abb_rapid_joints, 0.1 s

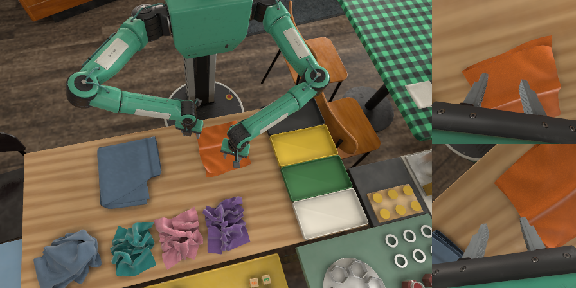R joints 101 42 -120 124 -95 64 -72, 451 -165 95, -1 4 -100, 46 89 3, 52. L joints 83 15 -95 85 -96 81 44, 604 -15 100, 1 -4 -100, -46 -89 3, 52. Torso joints 645. Base. Camera 1034 -239 1293, -39 13 -91, 25 97 3
T_ROB_R: MoveAbsJ [101.1,41.9,-120.1,123.7,-95.0,64.4,-72.1], vmax, fine, tool0;
T_ROB_R: g_MoveTo 52.4;
T_ROB_L: MoveAbsJ [83.2,15.1,-94.6,85.4,-96.1,80.7,43.6], vmax, fine, tool0;
T_ROB_L: g_MoveTo 52.3;
Set_torso [644.7];
Set_base [0.0,0.0,0.0];

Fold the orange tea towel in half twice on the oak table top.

T_ROB_R: MoveAbsJ [99.9,42.8,-119.1,122.4,-94.5,63.4,-64.8], vmax, fine, tool0;
T_ROB_L: MoveAbsJ [82.9,19.9,-94.4,90.9,-96.4,78.9,35.0], vmax, fine, tool0;
